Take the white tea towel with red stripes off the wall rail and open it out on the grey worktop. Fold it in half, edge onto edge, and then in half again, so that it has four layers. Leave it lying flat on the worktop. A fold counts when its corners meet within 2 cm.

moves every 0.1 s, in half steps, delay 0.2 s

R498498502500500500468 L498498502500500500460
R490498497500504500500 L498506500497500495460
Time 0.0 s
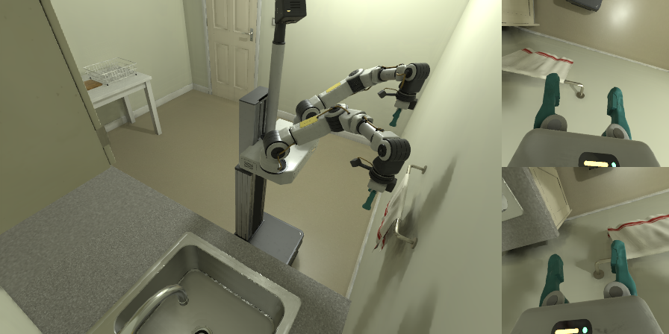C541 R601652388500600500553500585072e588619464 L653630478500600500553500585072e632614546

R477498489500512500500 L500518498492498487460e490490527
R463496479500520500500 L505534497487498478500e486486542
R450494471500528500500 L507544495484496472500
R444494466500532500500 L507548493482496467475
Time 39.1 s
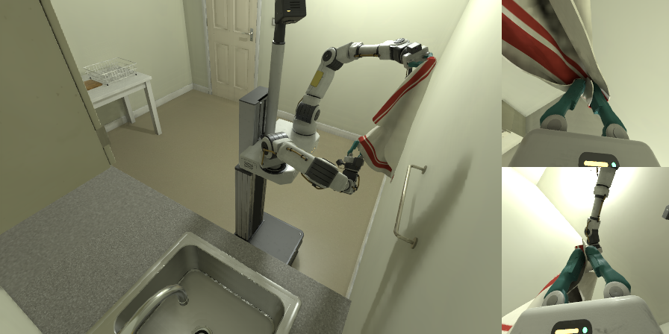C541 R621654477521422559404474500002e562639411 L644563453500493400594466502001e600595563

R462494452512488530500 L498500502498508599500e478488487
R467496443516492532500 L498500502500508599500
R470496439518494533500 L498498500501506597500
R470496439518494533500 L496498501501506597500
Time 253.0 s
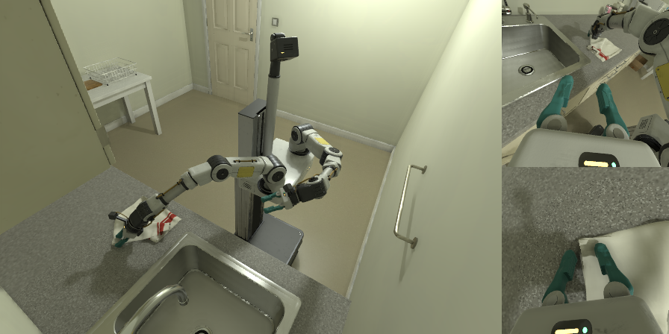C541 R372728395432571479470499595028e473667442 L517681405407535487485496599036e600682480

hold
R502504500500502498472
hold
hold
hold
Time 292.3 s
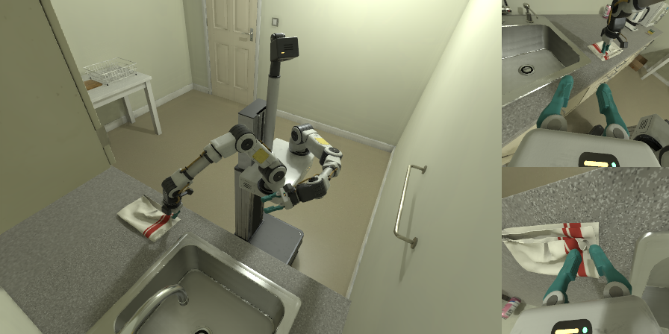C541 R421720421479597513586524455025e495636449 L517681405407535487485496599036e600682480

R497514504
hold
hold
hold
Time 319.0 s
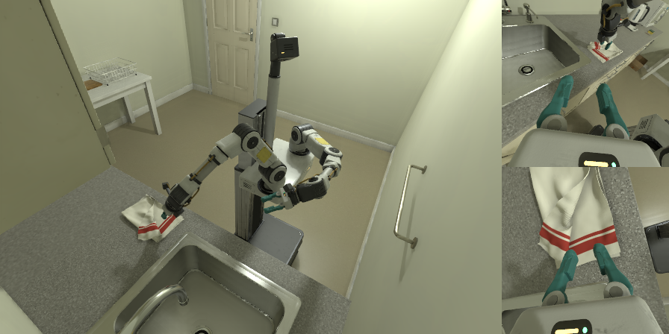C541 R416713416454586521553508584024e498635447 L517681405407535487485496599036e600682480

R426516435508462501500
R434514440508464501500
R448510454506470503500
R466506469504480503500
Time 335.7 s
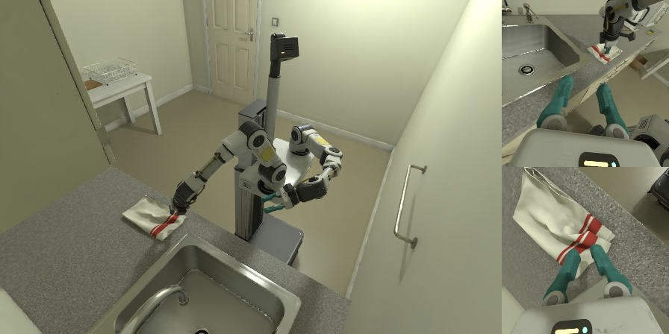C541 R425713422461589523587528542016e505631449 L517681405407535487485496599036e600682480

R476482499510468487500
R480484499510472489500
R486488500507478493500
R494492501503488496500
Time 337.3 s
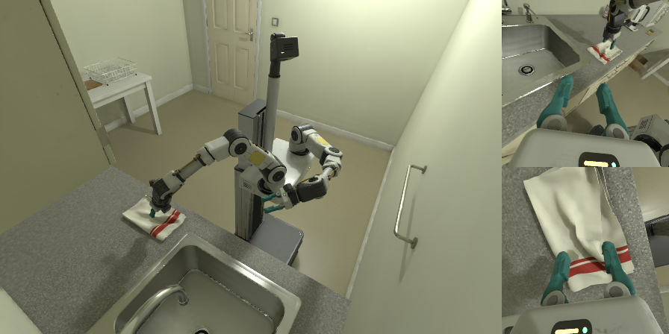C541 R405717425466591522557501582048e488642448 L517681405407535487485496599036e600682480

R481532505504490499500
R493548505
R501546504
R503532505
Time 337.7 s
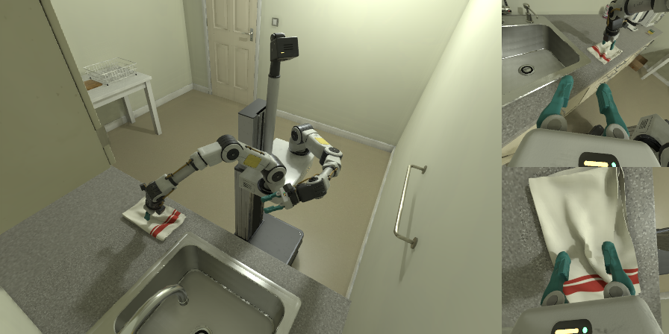C541 R399724426467591523550497586048e482648448 L517681405407535487485496599036e600682480

R503516505
R502508502
hold
R502504502500500500500
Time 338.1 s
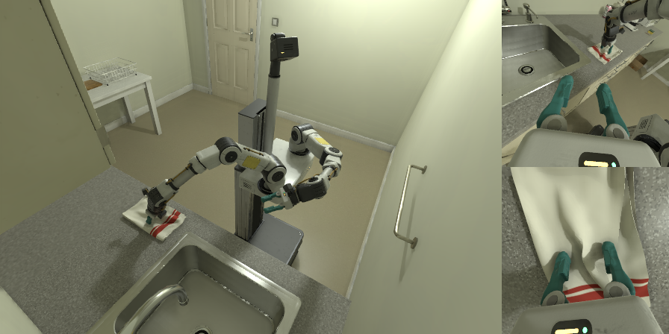C541 R400728426466591522550497586048e482649447 L517681405407535487485496599036e600682480

hold
hold
R502504502498500500500
R502504502496500501500
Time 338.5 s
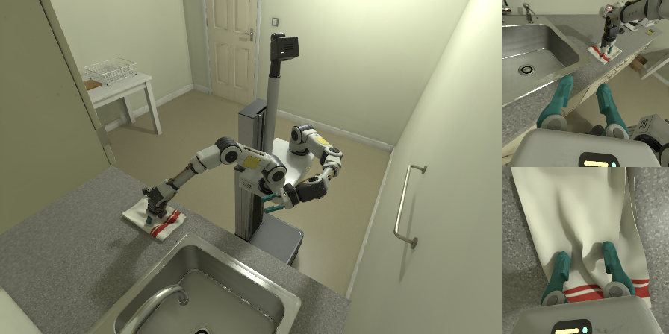C541 R400728426465591522550498587048e482649447 L517681405407535487485496599036e600682480

hold
hold
hold
R505504507500500500524
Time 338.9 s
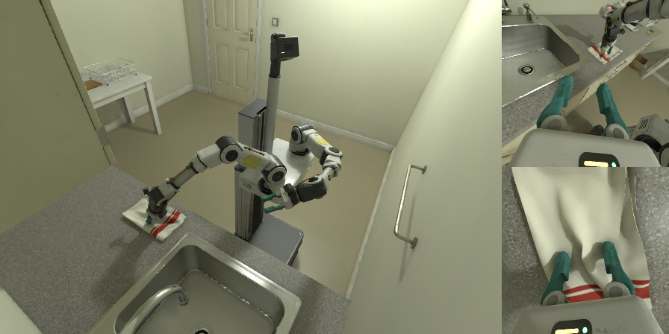C541 R400729426465591520550500587048e482648448 L517681405407535487485496599036e600682480

R507504509
R507504511
R506506513
R506506513
R507504511
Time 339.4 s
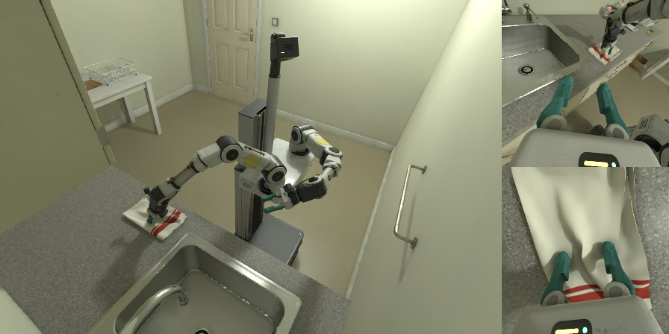C541 R400729427464591520550500587051e483647448 L517681405407535487485496599036e600682480

hold
hold
hold
R502486502
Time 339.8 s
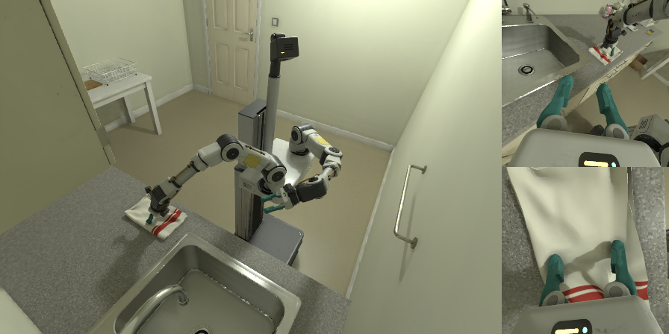C541 R401729429464591520550500587072e483646449 L517681405407535487485496599036e600682480

R504470501
R508458497500500502500
R515452492503500506500
R524444487505500509500
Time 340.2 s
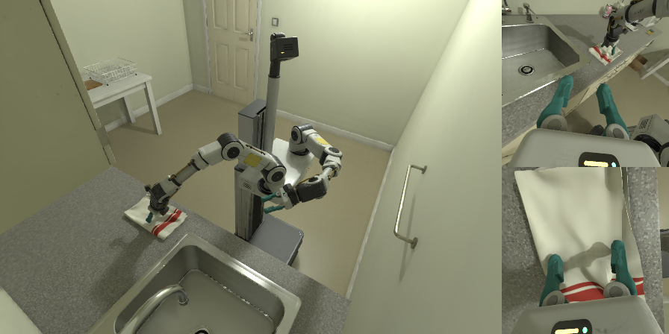C541 R401724429464591520550500587072e485644450 L517681405407535487485496599036e600682480

R529432482507500509500
R531426482507500509500
R529428482507502509500
R524442485507502509500
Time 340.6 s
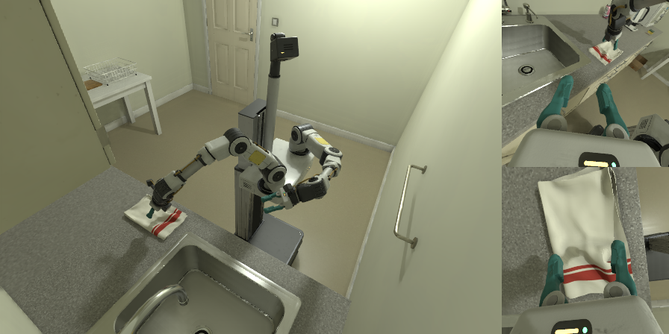C541 R407712425458588524550500587072e493638449 L517681405407535487485496599036e600682480

R517456490505500507500
R511476495
hold
hold
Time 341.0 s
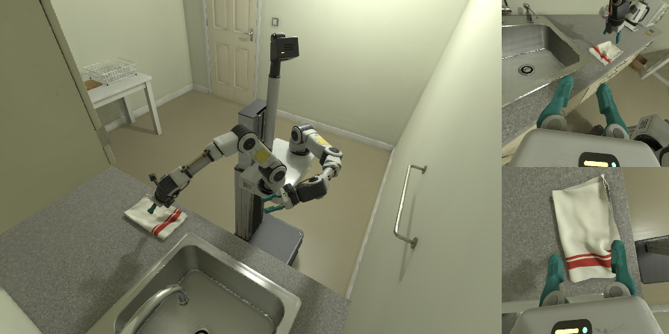C541 R410703423454585527550500587072e498634449 L517681405407535487485496599036e600682480

hold
hold
Re507504481
Re514504470
Re517504466
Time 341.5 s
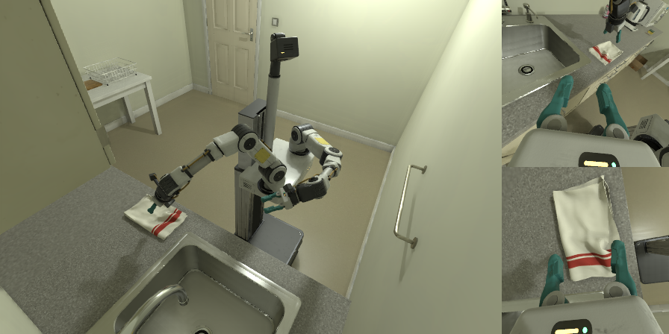C541 R410703423454585527550499587072e498634448 L517681405407535487485496599036e600682480

Re515506468
Re515508468
R502498502500498502476
R502500502501490506500
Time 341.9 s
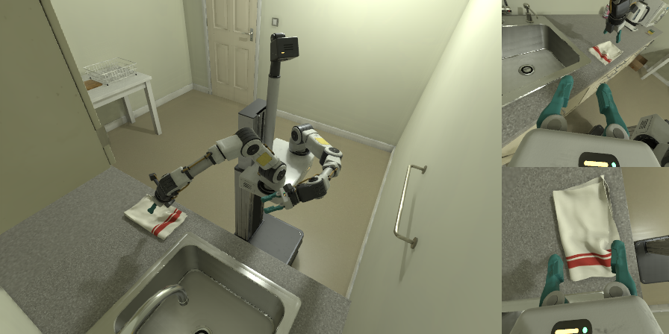C541 R410703423454585527550500587072e502635441 L517681405407535487485496599036e600682480

R499502504504482513500
R499502504505476519500
R501504504505470523500
R501504504505468523500
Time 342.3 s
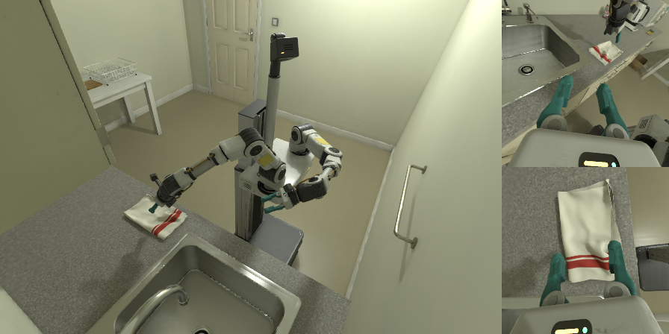C541 R410704423445580523540501592048e505633442 L517681405407535487485496599036e600682480

R502506502505468523500
R500506502505468521500e518492504
R500506502505468521500
R501508504505468523500
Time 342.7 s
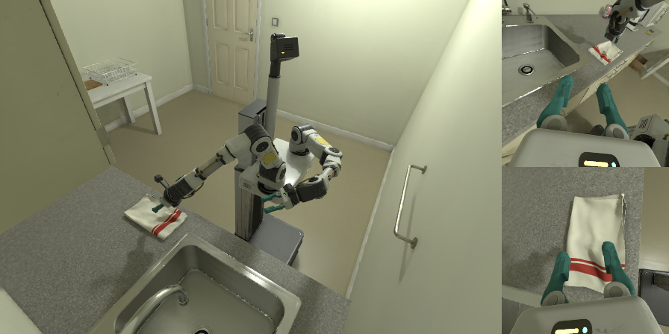C541 R410705423429570512518502598048e510631443 L517681405407535487485496599036e600682480

R503514505503468519500
R507516505505466511500e558564373
R510506503503464506500e552582370
R510496503501462504500e527558423
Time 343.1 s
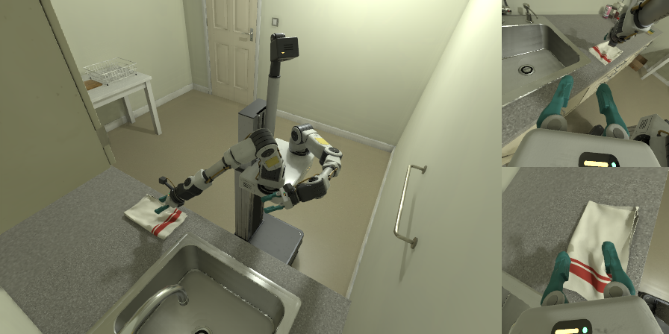C541 R410709424421561496495500600048e518636430 L517681405407535487485496599036e600682480

R509504509500462498500
R508512513501462494500
R508514513501462492500
R511516510504464488500
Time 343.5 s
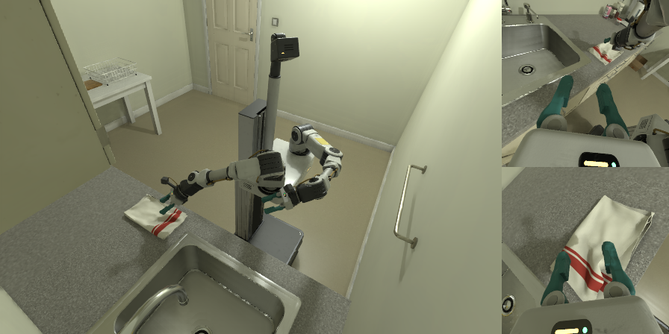C541 R412710425425562476469499595048e520643421 L517681405407535487485496599036e600682480

R511516508508466485500e463484531
R511516508513472480500e465480536
R511516508515474476500e467486532
R511518506516476474500e469494522
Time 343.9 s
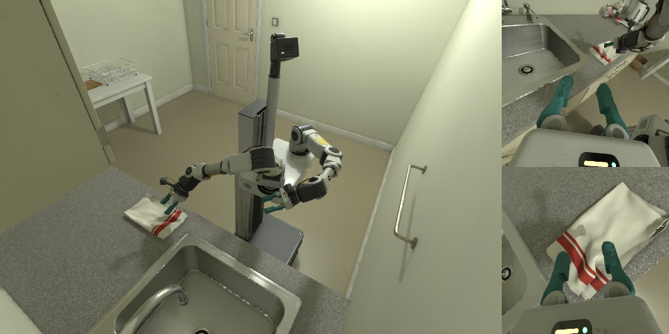C541 R414714426439570464448498585048e513640427 L517681405407535487485496599036e600682480

R509516507515478476500e470502514
R507512505513482480500e477504509
R507508505510488487500e483506504
R506502503505494493500e492504501
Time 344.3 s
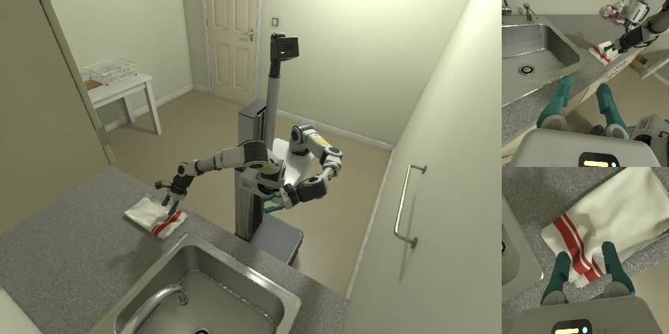C541 R416717427457583464435499576048e507639430 L517681405407535487485496599036e600682480

hold
R502498502500500500500
hold
hold
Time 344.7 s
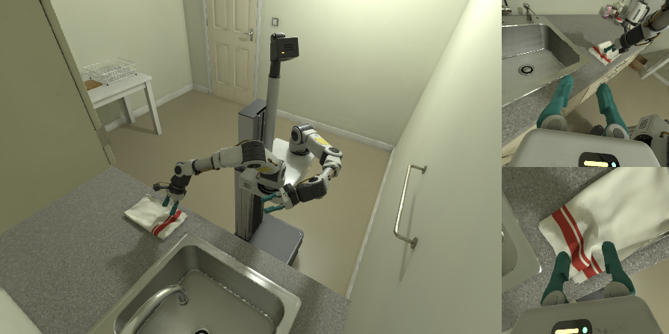C541 R417718427461585465433499574048e506639431 L517681405407535487485496599036e600682480

R500526500e485502506
R500552500e472504514
R500554502e472506514
R500536500e481506509
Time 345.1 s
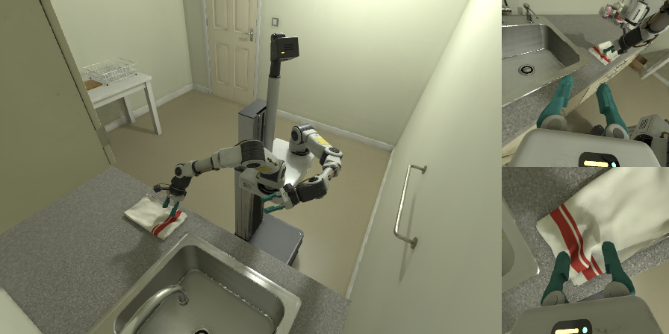C541 R416723427461585465433499574048e504640432 L517681405407535487485496599036e600682480

R502520500e487504504
R502510500
hold
R502504502
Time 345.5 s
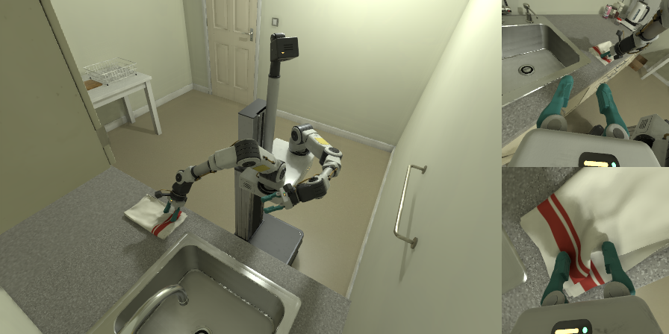C541 R416728427460585465433499574048e501640434 L517681405407535487485496599036e600682480

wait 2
R499504504500500500524
R495504507
R492504511
R492504511
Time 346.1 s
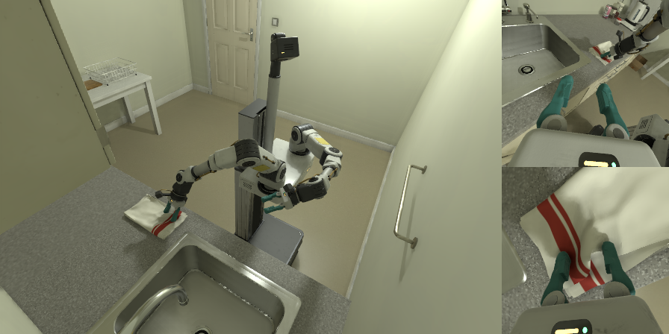C541 R416728427460585465433500574048e500640434 L517681405407535487485496599036e600682480

R495504509
R495502507
hold
hold
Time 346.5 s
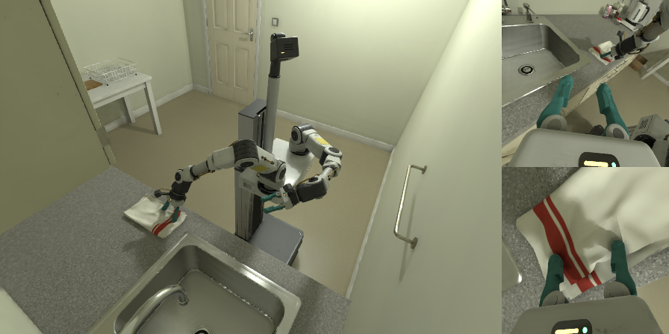C541 R415729429460585465433500574072e499641434 L517681405407535487485496599036e600682480

hold
R500486502
R499470504
R496456512500502500500e512482516
R493450521500504500500e511478526
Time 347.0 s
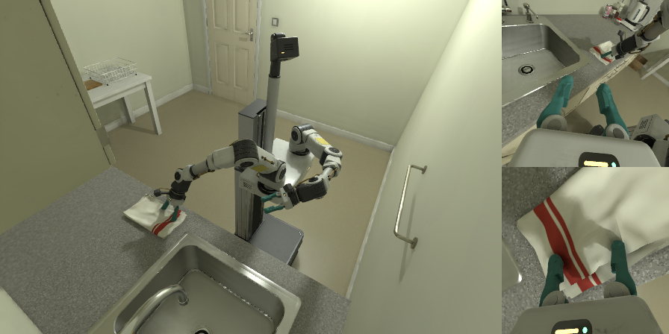C541 R414726429460585465433499574072e500640434 L517681405407535487485496599036e600682480

R485436532498508502500
R482426540498510502500e512476530
R480420544498510502500e511476534
R480422542498508502500e509478536
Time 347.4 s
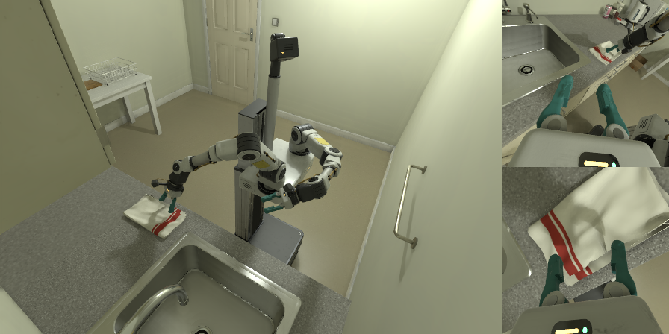C541 R412714435458584466437500577072e503635440 L517681405407535487485496599036e600682480

R485434534498508502500e508484531
R489452525500506502500e505490521
R494474513
hold
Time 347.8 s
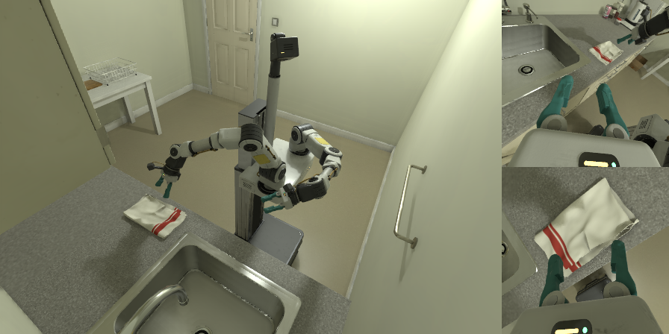C541 R408701442455583467441500581072e505632447 L517681405407535487485496599036e600682480

hold
hold
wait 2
R498514498500496500460
R495530493500492500460
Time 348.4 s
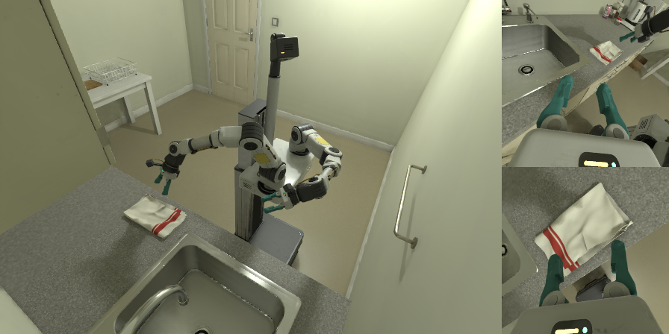C541 R408700442455583468441500581072e505631447 L517681405407535487485496599036e600682480

R491548489500488498460
R490554486502486498500
R488560486502486498462
R490560486502486498500
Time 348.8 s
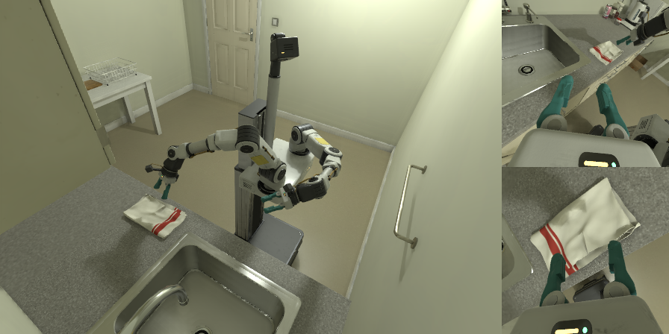C541 R406709440459584465435500576040e499635445 L517681405407535487485496599036e600682480

R493562491500490498500
R497560495500494500500
R500550500
R502538500
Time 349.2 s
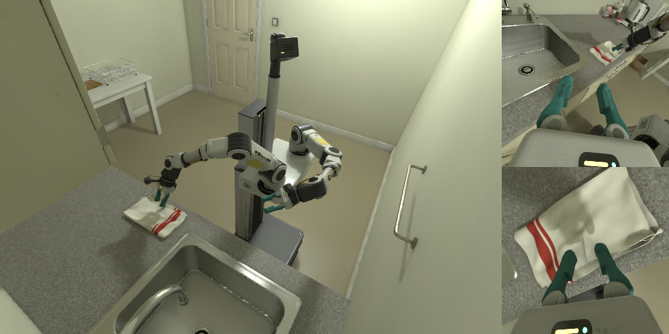C541 R404722438463585463430500571026e492641443 L517681405407535487485496599036e600682480

R504518501
hold
R502498502
hold
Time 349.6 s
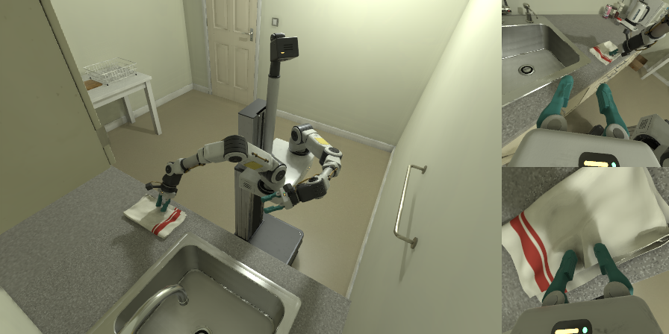C541 R404727438462585463430500571026e490643443 L517681405407535487485496599036e600682480

hold
R502500500500500500490
R504500501500500500490
R504500501500500500490
R502498500500500500490
R502498500500500500492
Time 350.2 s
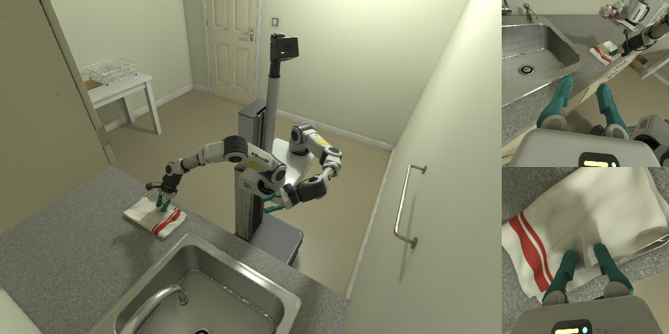C541 R404727438463585463430500571017e490643443 L517681405407535487485496599036e600682480

R502498502500500500494
hold
R502498502500500500495
hold
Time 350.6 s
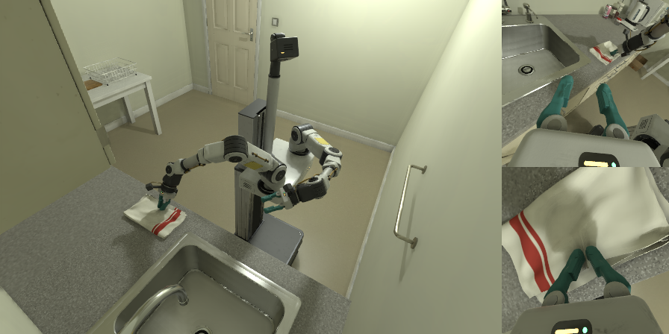C541 R404727437463585463430500571002e490643443 L517681405407535487485496599036e600682480

hold
hold
hold
hold
hold
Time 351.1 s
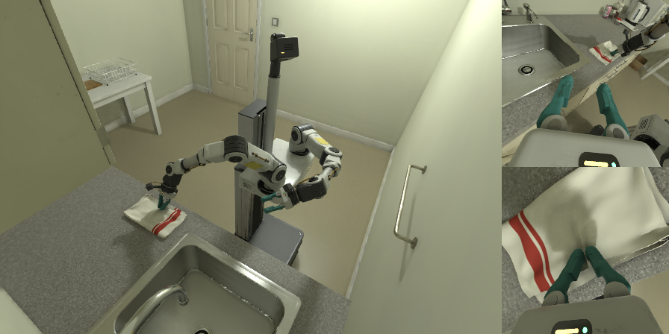C541 R404727438463585463430500571002e490643443 L517681405407535487485496599036e600682480

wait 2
R501498506
R499496510
R496496514
R496496514
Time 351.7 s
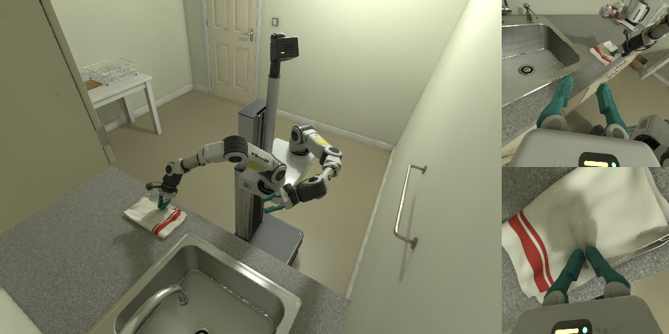C541 R404727438463585463430500571002e489643443 L517681405407535487485496599036e600682480

R496496514
R498496514
hold
hold
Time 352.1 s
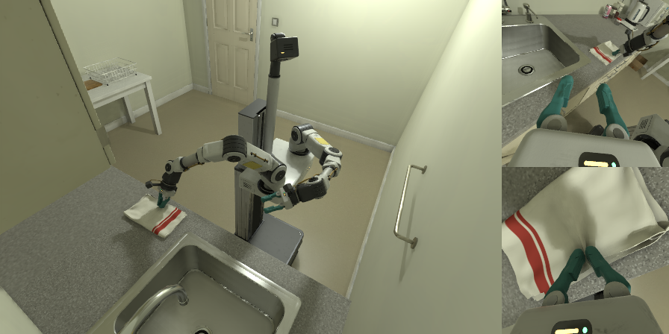C541 R403727441463585463429500571002e489643444 L517681405407535487485496599036e600682480

hold
hold
hold
hold
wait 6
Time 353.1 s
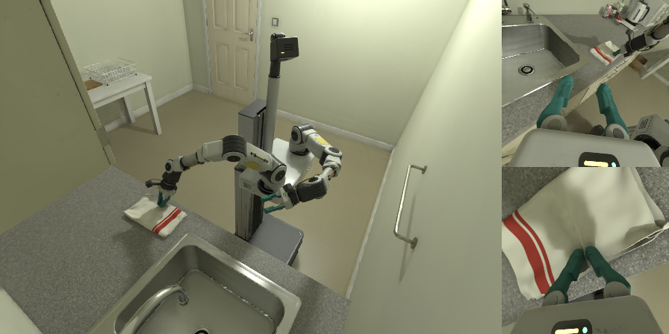C541 R403727441463585463429500571002e489643444 L517681405407535487485496599036e600682480

hold
hold
hold
hold
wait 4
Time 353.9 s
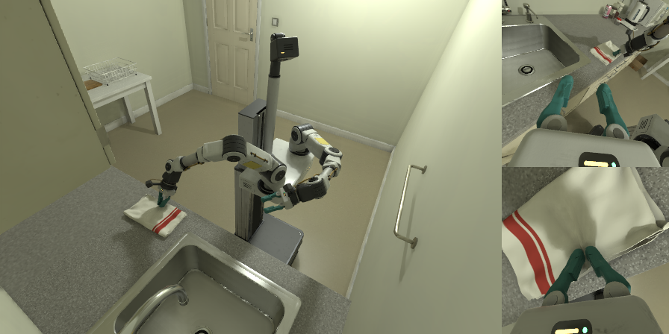C541 R403727441463585463430500571002e488643444 L517681405407535487485496599036e600682480

hold
hold
hold
hold
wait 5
